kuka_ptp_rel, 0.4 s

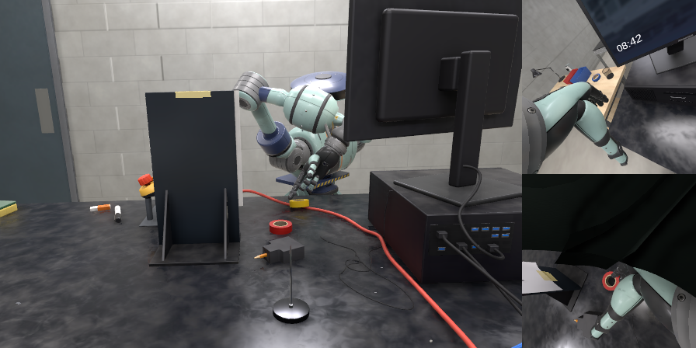R joints -7 136 7 117 108 -102 -101, 344 -515 125, 15 -88 -45, -71 22 -67, 72, tips 15 -12 123, 15 106 124, 6 44 74, -10 40 66. L joints 134 10 -72 76 -89 110 -113, 453 -13 344, 0 0 -100, -100 0 0, 96, tips 15 12 123, 21 -106 124, 4 -106 125, -13 -107 122. Torso joints 254. Camera 948 -1282 400, -68 70 -24, 72 69 -2

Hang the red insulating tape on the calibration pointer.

R: PTP_REL {A1 -4.21, A2 2.77, A3 -3.35, A4 8.34, A5 -2.48, A6 -1.05, A7 -18.51}
R: GRIP(71.7)
L: PTP_REL {A1 -0.10, A2 0.09, A3 -0.01, A4 0.28, A5 0.00, A6 -0.05, A7 0.17}
SET_torso({t1 1.1})
